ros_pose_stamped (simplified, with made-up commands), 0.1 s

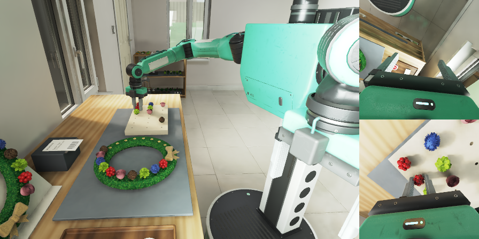R 520 -535 49, 0 0 -100, -73 69 0, 29. L 417 401 253, 0 0 -100, 0 100 0, 110. Base. Camera 677 544 485, -32 -84 -43, -94 35 1
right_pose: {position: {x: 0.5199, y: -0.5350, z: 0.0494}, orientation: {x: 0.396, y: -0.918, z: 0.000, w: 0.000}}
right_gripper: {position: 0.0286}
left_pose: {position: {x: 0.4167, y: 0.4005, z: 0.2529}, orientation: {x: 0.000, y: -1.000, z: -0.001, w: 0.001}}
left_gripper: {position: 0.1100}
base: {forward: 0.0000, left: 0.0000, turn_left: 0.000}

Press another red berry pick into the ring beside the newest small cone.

right_pose: {position: {x: 0.5198, y: -0.5347, z: 0.0514}, orientation: {x: 0.396, y: -0.918, z: 0.000, w: 0.000}}
right_gripper: {position: 0.0000}
left_pose: {position: {x: 0.4169, y: 0.4005, z: 0.2529}, orientation: {x: 0.000, y: -1.000, z: 0.000, w: 0.001}}
base: {forward: 0.0002, left: 0.0000, turn_left: 0.000}
